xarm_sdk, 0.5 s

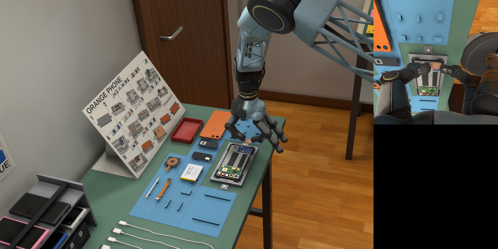R 661 -301 46, 2 7 -100, -100 3 -1, 18, tips 0 -23 158, 30 118 163, 0 19 160, -30 117 164. Camera 310 882 1034, 36 -73 -59, -93 -36 -12
arm.set_servo_cartesian([661.3, -300.9, 46.3, -179.2, 3.8, -91.9])
arm.set_gripper_position(102)
arm.move_thumb(0.0, -23.0, 157.9)
arm.move_index(30.3, 117.7, 162.6)
arm.move_middle(0.0, 18.7, 160.1)
arm.move_ring(-30.3, 116.6, 163.6)

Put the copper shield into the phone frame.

arm.set_servo_cartesian([669.6, -183.0, 43.6, -178.9, 4.1, -91.9])
arm.set_gripper_position(19)
arm.move_thumb(0.0, -22.1, 157.1)
arm.move_index(30.3, 115.7, 163.8)
arm.move_middle(0.0, 16.8, 158.9)
arm.move_ring(-30.3, 117.2, 163.2)
